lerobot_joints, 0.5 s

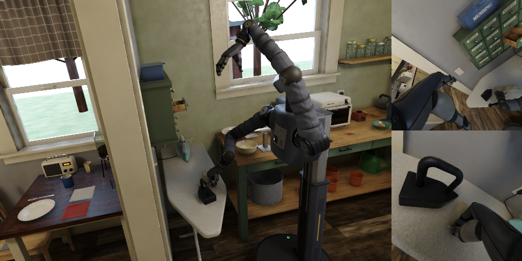R joints 44 40 -72 117 16 -91 87, 479 -154 895, 0 0 -100, 95 -30 0, 0, tips 15 41 125, 16 54 126, 7 45 63, -10 43 56, -22 42 51. L joints 163 -6 -100 39 123 -109 48, 370 -49 1605, 0 0 -100, -100 0 0, 96, tips 15 12 123, 21 -106 124, 4 -106 125, -13 -107 122, -28 -104 102. Torso joints 775. Camera 763 1162 1794, -14 -92 -36, -98 19 -10
{"right_j1.pos": 43.5, "right_j2.pos": 40.3, "right_j3.pos": -72.3, "right_j4.pos": 117.3, "right_j5.pos": 15.9, "right_j6.pos": -90.9, "right_j7.pos": 87.2, "right_grip.pos": 0, "right_thumb_x.pos": 14.9, "right_thumb_y.pos": 40.7, "right_thumb_z.pos": 125.0, "right_index_x.pos": 16.0, "right_index_y.pos": 54.5, "right_index_z.pos": 126.4, "right_middle_x.pos": 6.6, "right_middle_y.pos": 45.1, "right_middle_z.pos": 62.7, "right_ring_x.pos": -10.1, "right_ring_y.pos": 43.2, "right_ring_z.pos": 55.8, "right_little_x.pos": -21.9, "right_little_y.pos": 42.0, "right_little_z.pos": 51.0, "left_j1.pos": 162.9, "left_j2.pos": -6.4, "left_j3.pos": -99.6, "left_j4.pos": 38.7, "left_j5.pos": 123.5, "left_j6.pos": -109.3, "left_j7.pos": 47.9, "left_grip.pos": 100, "left_thumb_x.pos": 15.0, "left_thumb_y.pos": 12.0, "left_thumb_z.pos": 123.1, "left_index_x.pos": 21.1, "left_index_y.pos": -105.7, "left_index_z.pos": 124.2, "left_middle_x.pos": 4.0, "left_middle_y.pos": -106.2, "left_middle_z.pos": 125.3, "left_ring_x.pos": -12.5, "left_ring_y.pos": -106.9, "left_ring_z.pos": 121.5, "left_little_x.pos": -28.1, "left_little_y.pos": -104.4, "left_little_z.pos": 102.2, "t1.pos": 774.9}

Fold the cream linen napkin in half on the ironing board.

{"right_j1.pos": 47.5, "right_j2.pos": 47.8, "right_j3.pos": -69.3, "right_j4.pos": 122.5, "right_j5.pos": 23.8, "right_j6.pos": -88.3, "right_j7.pos": 81.0, "right_grip.pos": 0, "right_thumb_x.pos": 16.0, "right_thumb_y.pos": 53.6, "right_thumb_z.pos": 120.6, "right_index_x.pos": 18.3, "right_index_y.pos": 38.9, "right_index_z.pos": 120.8, "right_middle_x.pos": 6.6, "right_middle_y.pos": 44.3, "right_middle_z.pos": 63.3, "right_ring_x.pos": -10.2, "right_ring_y.pos": 43.5, "right_ring_z.pos": 55.6, "right_little_x.pos": -21.3, "right_little_y.pos": 41.1, "right_little_z.pos": 51.5, "left_j1.pos": 163.0, "left_j2.pos": -6.4, "left_j3.pos": -99.6, "left_j4.pos": 38.7, "left_j5.pos": 123.5, "left_j6.pos": -109.2, "left_j7.pos": 48.0, "left_grip.pos": 100, "left_thumb_x.pos": 15.0, "left_thumb_y.pos": 12.0, "left_thumb_z.pos": 123.1, "left_index_x.pos": 21.1, "left_index_y.pos": -105.7, "left_index_z.pos": 124.2, "left_middle_x.pos": 4.0, "left_middle_y.pos": -106.2, "left_middle_z.pos": 125.3, "left_ring_x.pos": -12.5, "left_ring_y.pos": -106.9, "left_ring_z.pos": 121.5, "left_little_x.pos": -28.1, "left_little_y.pos": -104.4, "left_little_z.pos": 102.2, "t1.pos": 775.2}
